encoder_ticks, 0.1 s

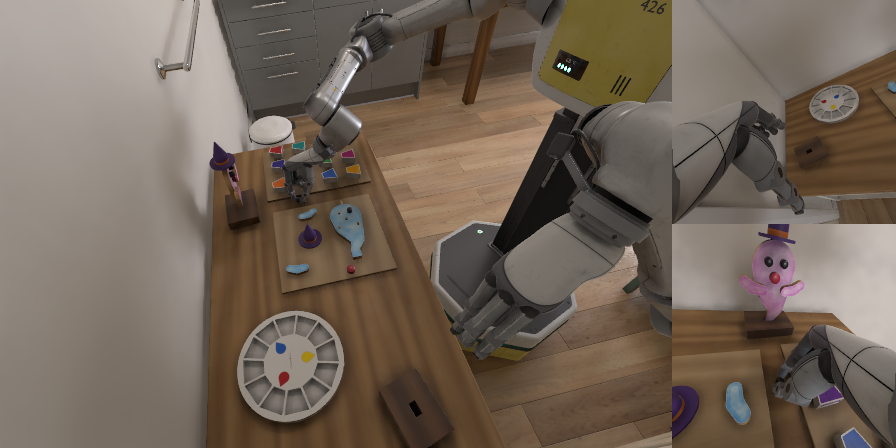R joints 37 56 -44 97 -155 71 -73, 674 -325 22, 30 24 -92, 62 -79 0, 2, tips 16 35 135, 18 61 136, 7 47 73, -11 44 65. L joints 42 31 -14 122 30 -116 40, 631 238 277, 0 0 -100, -100 0 0, 104, tips 9 10 133, 25 -112 135, 6 -113 135, -11 -113 131. Torso joints 742. Camera 886 307 689, -29 -57 -77, -85 52 -7
2466,2685,1544,3147,285,2853,1212,2,16,35,135,18,61,136,7,47,73,-11,44,65,2527,2396,1885,3440,2392,732,2502,104,9,10,133,25,-112,135,6,-113,135,-11,-113,131,742

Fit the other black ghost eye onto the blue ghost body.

2469,2688,1546,3151,290,2858,1211,0,16,41,133,18,56,135,7,47,74,-11,44,65,2527,2396,1885,3440,2392,732,2502,104,9,10,133,25,-112,135,6,-113,135,-11,-113,131,742
